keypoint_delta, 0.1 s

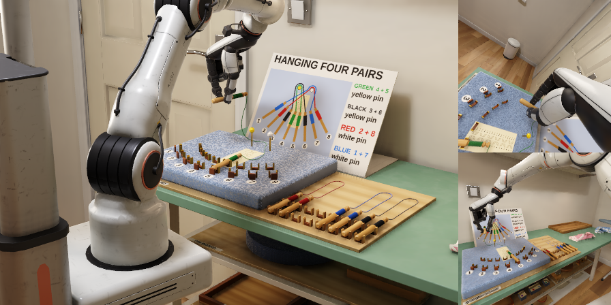R -18 513 1955, 0 100 0, -67 0 74, 0, tips 22 50 177, 23 80 178, 9 64 89, -15 61 80, -31 59 72. Camera 713, 0 33 94, 100 0 0

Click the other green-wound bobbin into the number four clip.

R475510499505500497499501504t503516495i502484494m500500500r501500500l501499501
